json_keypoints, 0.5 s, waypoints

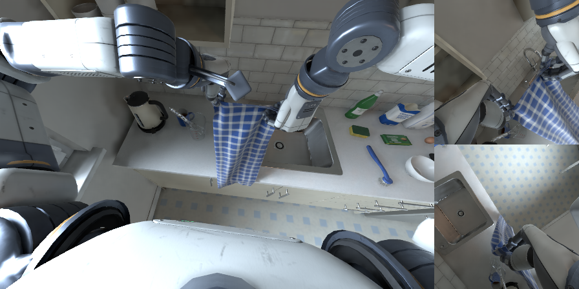R 387 -123 1413, 70 24 -67, -63 -24 -74, 0, tips 14 39 125, 22 49 125, 3 48 126, -13 47 122, -27 49 109. L 380 37 1441, 15 -6 -99, -91 37 -16, 0, tips 17 -36 124, 23 -50 125, 4 -47 125, -13 -47 122, -28 -49 109. Head 7 61. Camera 105 7 1707, 47 6 -88, 12 -99 0
{"right": {"points": [303.0, -152.1, 1493.9, 392.9, -120.4, 1420.3, 380.3, -125.2, 1405.6], "thumb": [14.1, 39.1, 124.8], "index": [22.3, 49.5, 125.4], "middle": [3.2, 47.8, 125.8], "ring": [-12.6, 47.2, 121.8], "little": [-27.2, 48.7, 108.8]}, "left": {"points": [361.8, 44.5, 1559.1, 371.1, 41.2, 1439.1, 389.4, 33.7, 1442.4], "thumb": [17.4, -36.3, 124.4], "index": [22.8, -49.6, 125.5], "middle": [4.4, -46.6, 125.4], "ring": [-13.0, -46.8, 122.0], "little": [-27.8, -48.8, 108.7]}, "head": [0.119, 1.073]}

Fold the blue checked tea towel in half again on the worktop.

{"right": {"points": [369.6, -150.8, 1457.7, 465.1, -119.6, 1391.4, 453.5, -123.6, 1375.7], "thumb": [18.3, 67.2, 112.0], "index": [19.3, 33.6, 118.4], "middle": [4.7, 40.1, 122.0], "little": [-27.1, 48.6, 108.7]}, "left": {"points": [412.1, 50.8, 1524.4, 444.6, 41.8, 1408.8, 462.4, 36.2, 1416.0], "thumb": [17.8, -60.2, 114.5], "index": [19.5, -35.6, 119.9], "middle": [4.8, -40.2, 121.9], "little": [-27.7, -49.2, 109.2]}}
